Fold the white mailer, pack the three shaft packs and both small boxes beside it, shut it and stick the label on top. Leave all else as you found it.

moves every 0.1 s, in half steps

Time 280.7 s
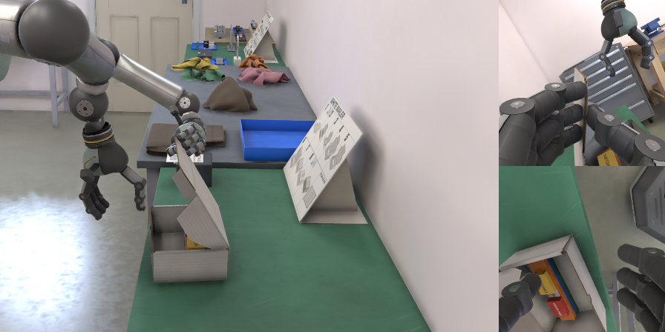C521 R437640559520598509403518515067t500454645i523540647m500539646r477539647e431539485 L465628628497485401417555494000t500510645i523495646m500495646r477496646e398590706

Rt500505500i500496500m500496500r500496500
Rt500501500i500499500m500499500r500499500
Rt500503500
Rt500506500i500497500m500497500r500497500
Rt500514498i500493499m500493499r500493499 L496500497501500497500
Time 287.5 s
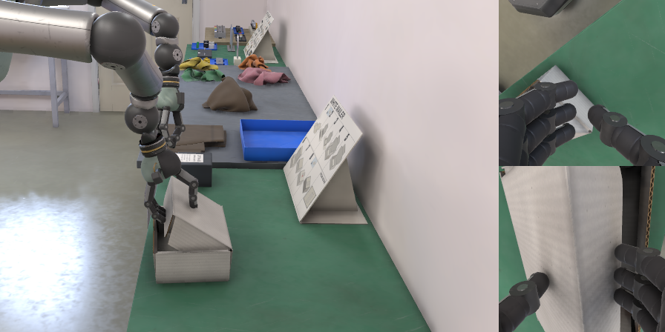C521 R463657594531595504406531488059t500460645i523538647m500537647r477537647e445549528 L452638664504594466562525575010t500515645i523487646m500487646r477488646e391545727

R484524493498500513500m500499500r500499500
R484526493498500513500t500501500
R483524494498500517500
R478520494497500523500r500498499
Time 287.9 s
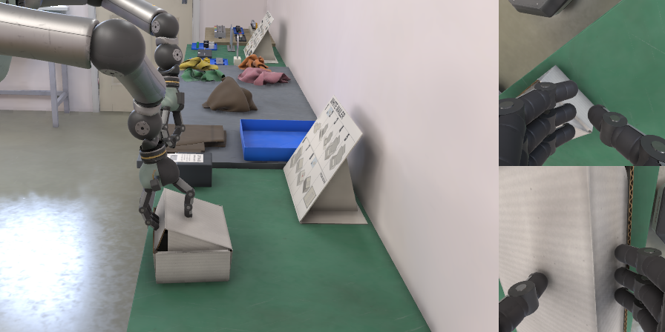C521 R460662594521598503403522487061t500459645i523538646m500537647r477537647e444552529 L452638664504594466562525575010t500515645i523487646m500487646r477488646e391545727

R475520493497500520500i500501500m500500499r500500499
R476520495499500514500t500503500i500501500
R482520496t500504500r500502500
R487518498m500501500
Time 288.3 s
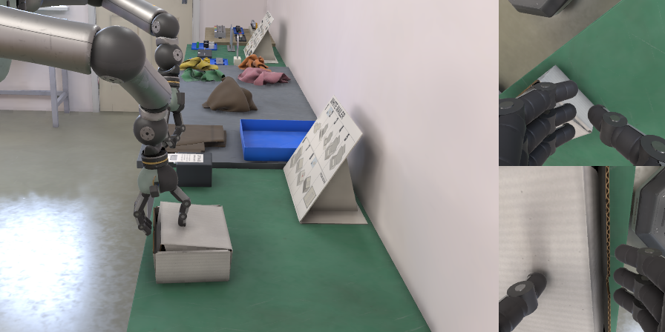C521 R456666593511599502402511487061t500458645i523538646m500537646r477537646e444555529 L452638664504594466562525575010t500515645i523487646m500487646r477488646e390545727

R492512498t500505500
R496502497
R497488499t500505500
R498472497
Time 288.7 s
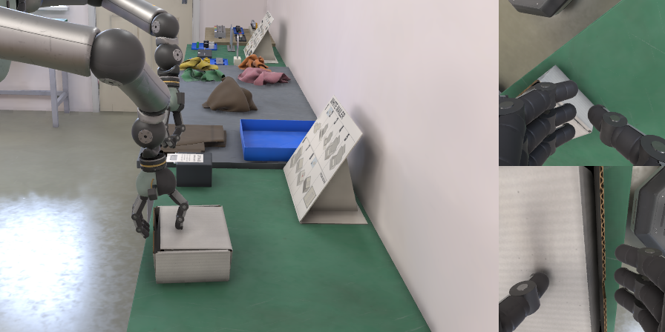C521 R455667593511599501401511487059t500461645i523538646m500538646r477538647e444555529 L452638664504594466562525575010t500515645i523487646m500487646r477488646e390545727

R500450491t500501500e504464491
R503438480499500503500t500498500
R506444449
R510456419500500504500
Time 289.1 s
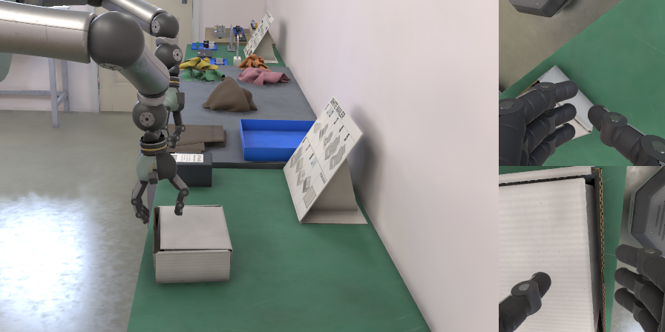C521 R455656588510600501401510487058t500462645i523538646m500538646r477538647e444547523 L452638664504594466562525575010t500515645i523487646m500487646r477488646e390545727

R510468396498500505500
R511472388498500505500
R511474388500500504500e470470406
R512474386499500507500
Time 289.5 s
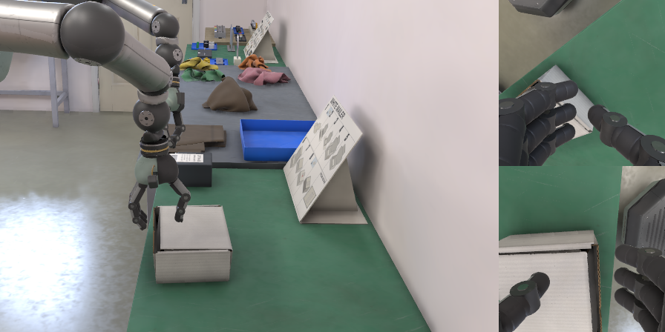C521 R458649564506600501401506487059t500461645i523538646m500538646r477538647e439541501 L452638664504594466562525575010t500515645i523487646m500487646r477488646e390545727

R511474388
R512474386498500505500
R511476393498500505500
R510478403498502505500
